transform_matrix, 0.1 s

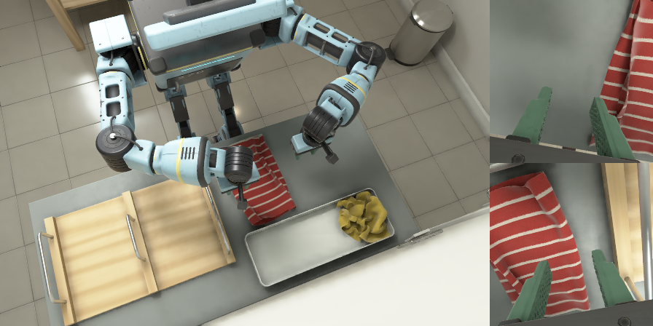R 538 -42 147, 0 0 -100, 0 -100 0, 44. L 499 202 131, 0 0 -100, 0 -100 0, 42. Base. Camera 828 -172 1205, -32 16 -94, 35 93 4
right matrix: 1.000 0.000 -0.001 0.538 0.000 -1.000 -0.001 -0.042 -0.001 0.001 -1.000 0.147; gripper: 0.044
left matrix: 1.000 -0.001 0.004 0.499 -0.001 -1.000 0.001 0.202 0.004 -0.001 -1.000 0.131; gripper: 0.042
base: 0.000 0.000 0.000

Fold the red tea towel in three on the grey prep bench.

right matrix: 1.000 0.000 0.000 0.538 0.000 -1.000 0.000 -0.028 0.000 0.000 -1.000 0.147
left matrix: 1.000 -0.001 0.004 0.499 -0.001 -1.000 0.001 0.201 0.004 -0.001 -1.000 0.131
base: 0.000 -0.013 0.000
